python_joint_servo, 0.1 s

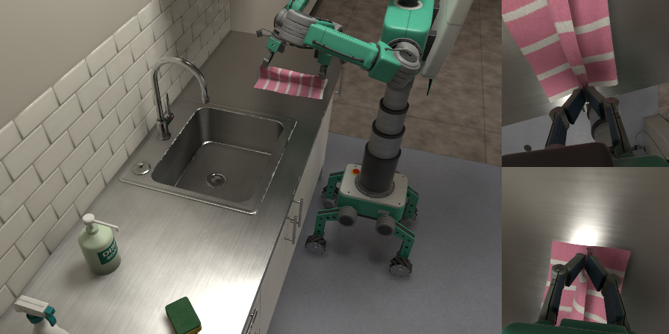R joints 121 -4 40 88 -70 -29 85, 576 24 69, 35 20 -91, -4 -97 -23, 3. L joints 111 13 67 126 -90 -61 108, 320 28 65, 7 -8 -99, -5 -100 7, 3. Torso joints 370. Base. Camera 55 1718 1124, 24 -69 -69, -95 -32 -1
right.servo_j([2.110, -0.075, 0.706, 1.543, -1.217, -0.514, 1.479])
right.gripper.move(0.003)
left.servo_j([1.930, 0.225, 1.171, 2.206, -1.567, -1.069, 1.883])
left.gripper.move(0.003)
torso.move(0.370)
base.move(0.000, 0.000, 0.000)

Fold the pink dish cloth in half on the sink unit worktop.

right.servo_j([2.064, -0.053, 0.765, 1.508, -1.249, -0.559, 1.437])
right.gripper.move(0.000)
left.servo_j([1.929, 0.233, 1.169, 2.201, -1.560, -1.069, 1.921])
left.gripper.move(0.004)
